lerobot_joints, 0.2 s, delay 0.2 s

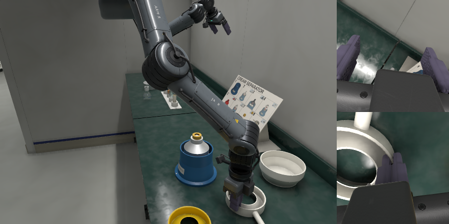R joints 1 44 -24 56 -45 -26 115, 291 -508 35, 0 0 -100, -87 -50 0, 4. L joints 17 22 -13 116 24 -94 14, 574 334 501, 61 25 -75, 40 -92 2, 94. Torso joints 766. Base. Camera -40 -1040 642, 18 89 -41, 98 -21 -2
{"right_j1.pos": 0.7, "right_j2.pos": 43.8, "right_j3.pos": -23.7, "right_j4.pos": 55.6, "right_j5.pos": -45.5, "right_j6.pos": -26.2, "right_j7.pos": 115.3, "right_grip.pos": 4, "left_j1.pos": 16.6, "left_j2.pos": 22.4, "left_j3.pos": -12.5, "left_j4.pos": 116.2, "left_j5.pos": 24.2, "left_j6.pos": -94.0, "left_j7.pos": 14.5, "left_grip.pos": 100, "t1.pos": 766.1, "forward.pos": 0.0, "left.pos": 0.0, "turn_left.pos": 0.0}

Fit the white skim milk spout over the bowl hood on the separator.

{"right_j1.pos": -0.9, "right_j2.pos": 45.1, "right_j3.pos": -22.6, "right_j4.pos": 58.8, "right_j5.pos": -46.7, "right_j6.pos": -27.0, "right_j7.pos": 117.1, "right_grip.pos": 0, "left_j1.pos": 16.6, "left_j2.pos": 22.4, "left_j3.pos": -12.5, "left_j4.pos": 116.2, "left_j5.pos": 24.2, "left_j6.pos": -94.0, "left_j7.pos": 14.5, "left_grip.pos": 100, "t1.pos": 766.2, "forward.pos": 0.0, "left.pos": 0.1, "turn_left.pos": 0.0}
